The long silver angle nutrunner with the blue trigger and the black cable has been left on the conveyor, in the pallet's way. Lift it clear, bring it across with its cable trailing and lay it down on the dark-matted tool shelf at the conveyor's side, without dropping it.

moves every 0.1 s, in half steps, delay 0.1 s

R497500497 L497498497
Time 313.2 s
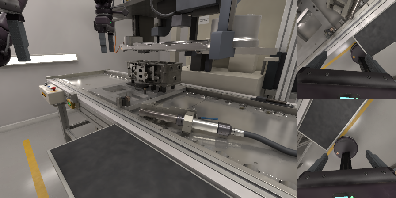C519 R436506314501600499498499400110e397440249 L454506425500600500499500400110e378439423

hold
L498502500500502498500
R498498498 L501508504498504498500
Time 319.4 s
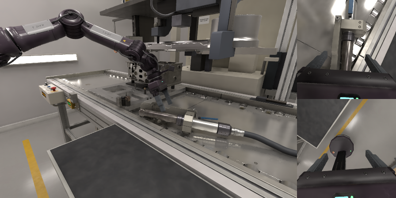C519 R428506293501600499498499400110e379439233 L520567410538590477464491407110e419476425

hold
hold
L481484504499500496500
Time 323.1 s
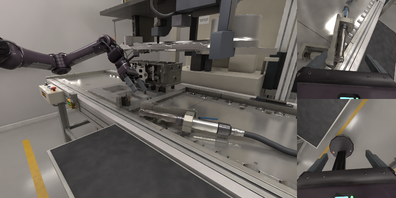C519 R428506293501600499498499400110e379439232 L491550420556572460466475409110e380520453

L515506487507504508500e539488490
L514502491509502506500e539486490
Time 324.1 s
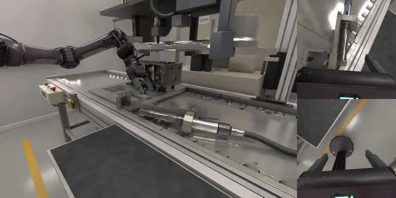C519 R428506293501600499498499400110e379439232 L498550419546583468465484408110e395512450

L500494500502500500500
hold
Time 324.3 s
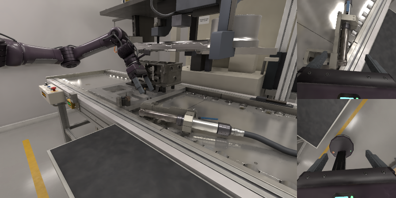C519 R428506293501600499498499400110e379439232 L498550419546583469465486408110e396511449

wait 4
L497498495
hold
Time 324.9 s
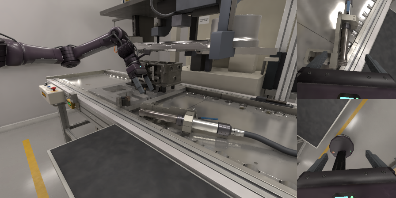C519 R428506293501600499498499400110e379439232 L498550419546583469465486408110e396511449

hold
hold
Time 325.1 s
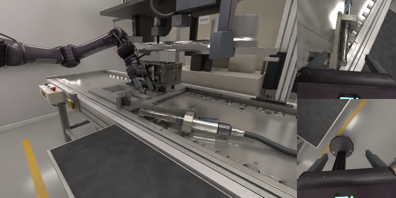C519 R428506293501600499498499400110e379439232 L498550419546583469465486408110e396511449

L514510491503500503500e523498487
L534524485505502503500e546494475
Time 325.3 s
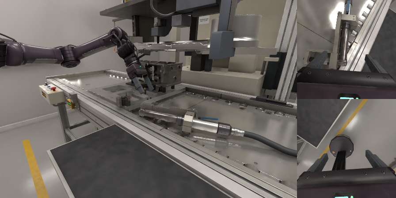C519 R428506293501600499498499400110e379439232 L498550419546584470465486407110e396511449

L550534478507502506500e557488465
L556538478509502506500e567488455
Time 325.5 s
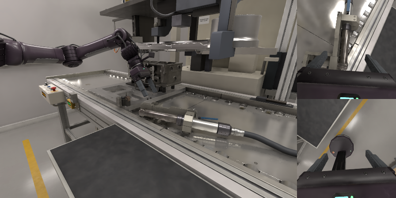C519 R428506293501600499498499400110e379439232 L505555416543586472464487408110e404509445

L562538479509502506500e574492443
L561538483509502506500
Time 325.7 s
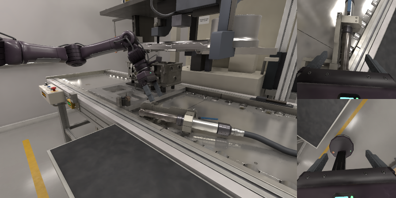C519 R428506293501600499498499400110e379439232 L512560414540588474463489408110e411508439

L552530485507500506500
L538522488505500503500
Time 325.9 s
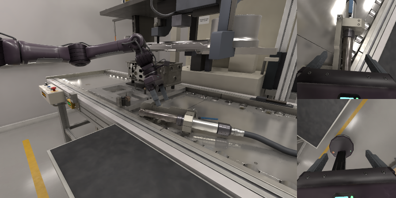C519 R428506293501600499498499400110e379439232 L519564412538589476463491407110e419507432

L518510492
hold
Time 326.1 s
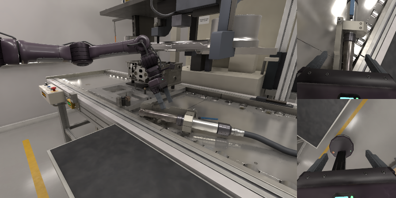C519 R428506293501600499498499400110e379439232 L521565412537590477463491407110e421507429

hold
L496498499
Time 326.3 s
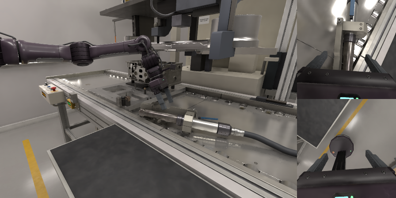C519 R428506293501600499498499400110e379439232 L521565412538590477463492407110e421507428

L498502498500500500491
L506516493498500502500
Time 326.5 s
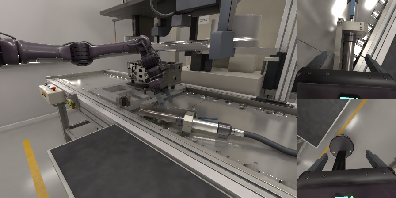C519 R427506293501600499498499400110e379439232 L521565412538590477463492407110e421507428

L513532488
L515544487496500501500
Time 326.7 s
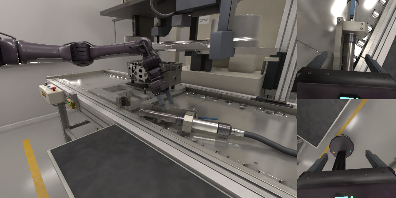C519 R428506293501600499498499400110e379439232 L523569411537590476463490408110e424508425

L516546485496500501500
L511538486498500502500
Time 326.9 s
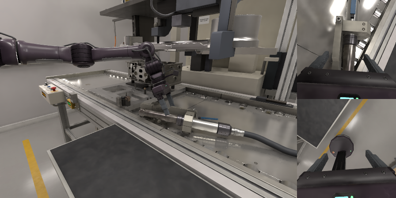C519 R428506293501600499498499400110e379439232 L525575409536590474463488408101e426509420

L509528488498500502500
L506524491e530492437
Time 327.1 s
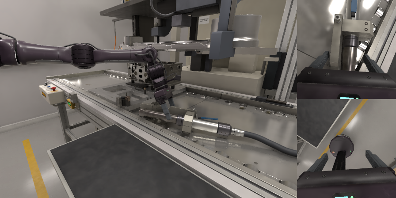C519 R428506293501600499498499400110e379439232 L527578408535590473463487408101e429508414

L506524491498500500500e525494440
L506524491498500500500e521502441
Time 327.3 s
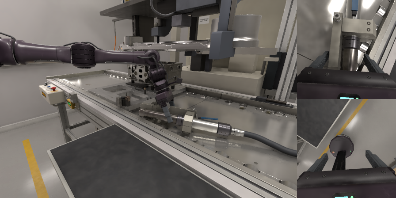C519 R428506293501600499498499400110e379439232 L528581407535589472463486408101e432508408

L508524492498500500500e511512457
L504518493498500500500
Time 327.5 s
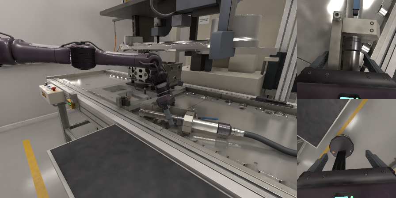C519 R428506292501600499498499400110e379439232 L530584407535589471463485408101e434509403

L493510494
hold
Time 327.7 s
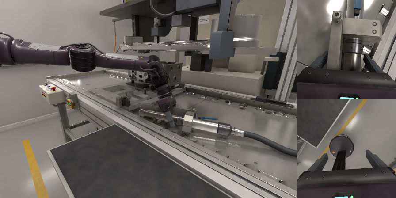C519 R428506293501600499498499400110e379439232 L530586406535589471463484408101e434509403

L492498498500500500460
L492498498500500500460
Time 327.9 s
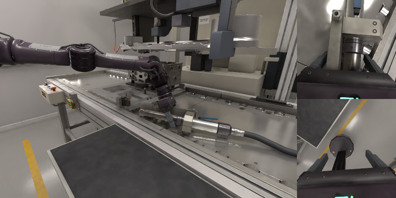C519 R428506293501600499498499400110e379439232 L530586406535589471463484408101e434509403

L493498496500500500460
hold
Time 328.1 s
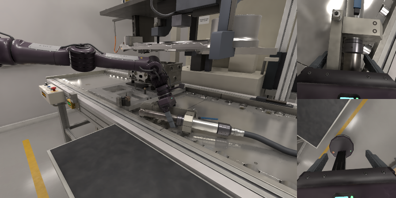C519 R428506293501600499498499400110e379439232 L530586406535589471463484408095e434509403

L494498499500500500460
L494496499500500500460
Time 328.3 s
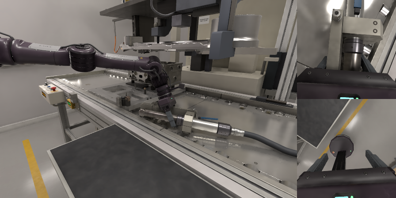C519 R428506293501600499498499400110e379439232 L530586406534589470463484408069e434509403

L494496499500500498490
L494494499500500498490
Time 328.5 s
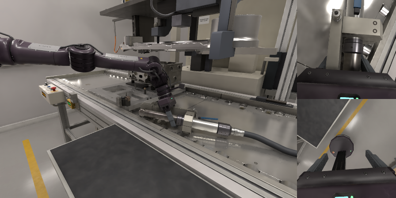C519 R428506292501600499498499400110e379439232 L530586406535589471463484408069e434510403

L496492499502500500490e499494506
L496486499
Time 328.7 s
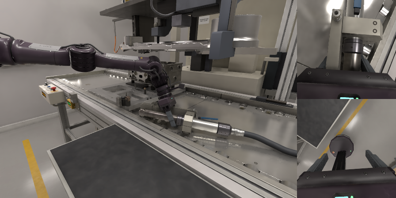C519 R428506293501600499498499400110e379439232 L530586406535589470463484408069e433509403

L497478497502500498500
L498470498504500499500e498482510
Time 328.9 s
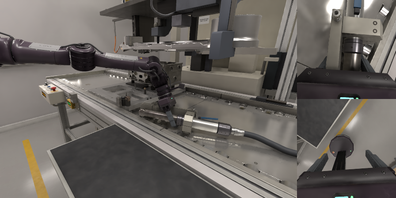C519 R428506293501600499498499400110e379439232 L530586406535589471463484408069e433509405

L499458496504500499500e500476508
L495448495505500497500e501478504
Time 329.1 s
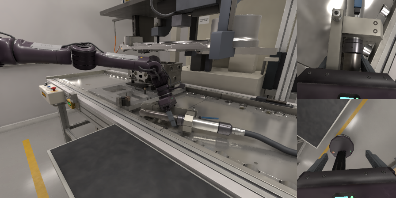C519 R428506293500600499498499400110e379439232 L531586406534589471463485408068e433508407

L493436494505500497500e501472504
L491432496505498497500e499470506
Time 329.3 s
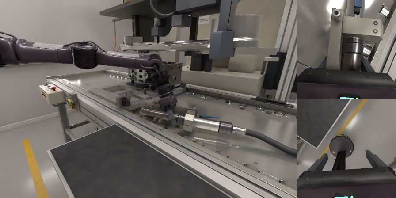C519 R429506293500600499498499400110e378439232 L531584406534590473463486408069e432507408

L488418499503498495500e499474506
L490426500502498492500e498484508
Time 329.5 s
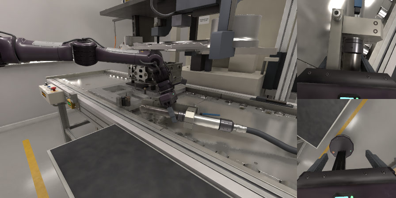C519 R428506293500600499498499400110e378439232 L531578406533591475463489408069e432503410

L494444499e499488504
L493464496e500494502
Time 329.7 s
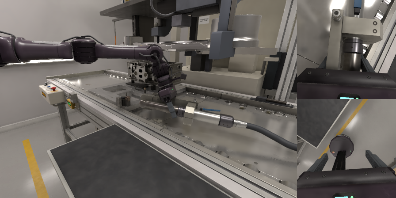C519 R428506293501600499498499400110e378439232 L530574406534591476463489408069e432502410

Le500494502
Le500494498
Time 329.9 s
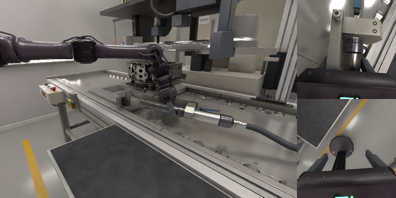C519 R428506293500600499498499400110e378439232 L531574406534591476463489408069e431502411

Le501494496
L492468498e503494495
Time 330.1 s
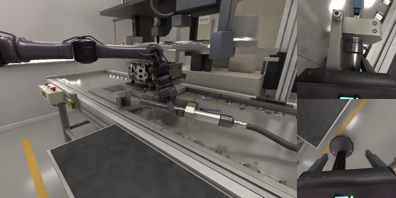C519 R428506293500600499498499400110e378439232 L531574406534591475463489408069e431502411

L492468498e503494495
Le503494497
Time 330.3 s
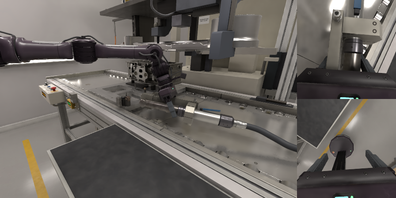C519 R428506293500600499498499400110e378439232 L531574406534591475463489408069e431502411

Le503494497
Le503494495
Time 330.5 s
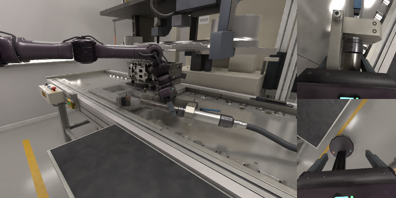C519 R428506293500600499498499400110e378439232 L531574406534591475463489408069e431502411

L492468498499498494500e503494495
Le517498451
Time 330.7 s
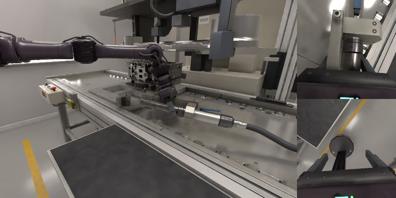C519 R428506293500600499498499400110e378439231 L531574407535590475463489408069e431502411

Le517498451
Le511494470
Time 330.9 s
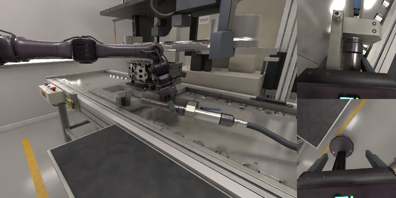C519 R428506293500600499498499400110e379439231 L531574407535590475463489408069e433502405

L491472496e504492491
Le502490498
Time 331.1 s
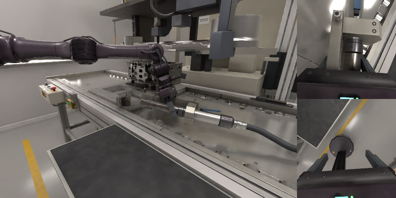C519 R428506293500600499498499400110e379439231 L531574407535590475463489408069e434502404

hold
hold
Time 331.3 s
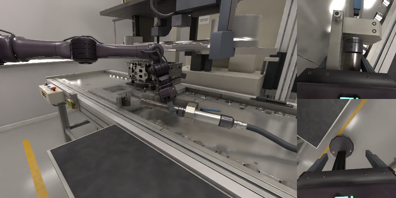C519 R428506293500600499498499400110e379438231 L531574407535590475463489408069e434502404

L485472474501496496500e487506542
Re509498506 L484470453503494497500e475514568
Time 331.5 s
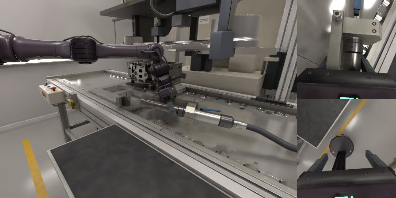C519 R428506293500600499498499400110e379438231 L531574406535590476463489408069e434502404

Re506506510 L484464433502492490500e475516558
Re508506510 L476472413502492492500e485516531
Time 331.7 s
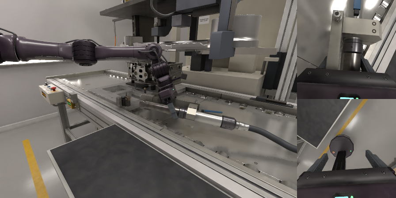C519 R428507293500600499498499400110e379437231 L531574401536591478467491406069e430505412

L478466403502492492500e495500513
L479464401502494492500
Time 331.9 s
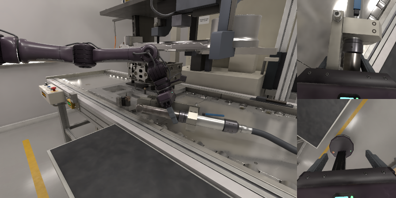C519 R428506293500600499498499400110e379438231 L528574391539590481471492405069e427508418

L478462403502494492500
L477462407500494492500
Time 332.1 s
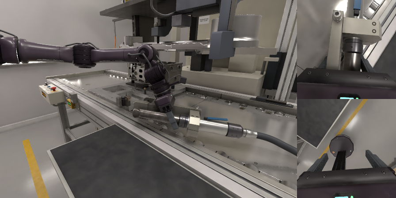C519 R428506293500600499498499400110e379438231 L526574378541590485477494403069e428509418

L471468408500496492500
L461472407500496490500
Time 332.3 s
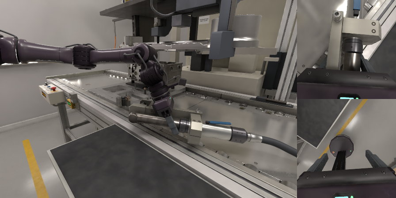C519 R428506293500600499498499400110e379438231 L524573371542590486480494402069e428509417

L443470414500498490500e504506491
L430468427500502492500e500500500
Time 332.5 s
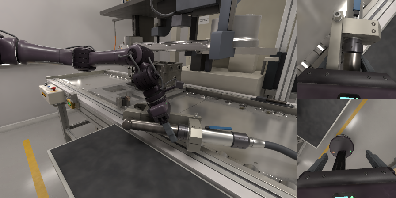C519 R429507293500600499498499400110e379438231 L518573359545589489485496401069e429512415

L417470449500506492500e490502518
L410478464500506492500e484510525
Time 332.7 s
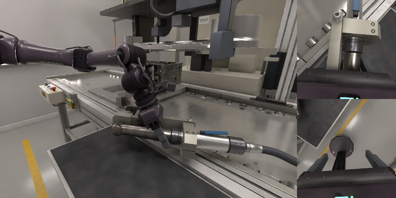C519 R428506292500600499498499400110e379438231 L510573353546588490486496401069e427513417

L408488472e485512521
L413496469499504494500e489512512
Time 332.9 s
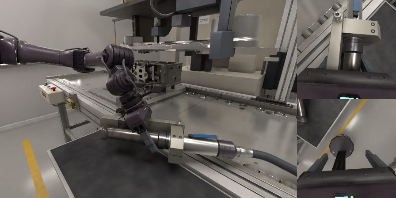C519 R428506293501600499498499400110e379438231 L500574350548587490486496401069e425515420

L413502467502504492500e490516508
L414502465501504494500e494516501
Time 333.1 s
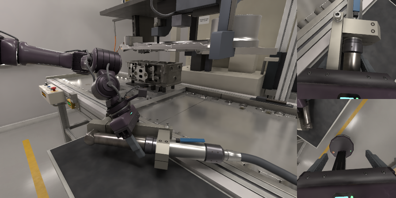C519 R428506293500600499498499400110e380438231 L491576346551586490487496401069e424517421

L412498462503506497500e501508494
L416494465504512499500e504506491
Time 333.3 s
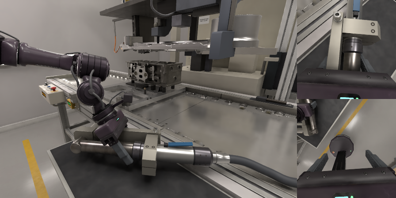C519 R428506293500600499498499400110e380438231 L485578344552585491489496401069e424518421

L438498474506518501500e503502495
L464506488509522504500e500502498
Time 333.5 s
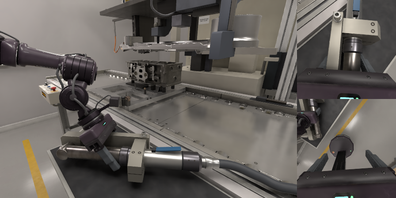C519 R428506293500600499498499400110e380438231 L477579340552585490487497401069e424520420

L484500497507518504500e500498500
Le502494498
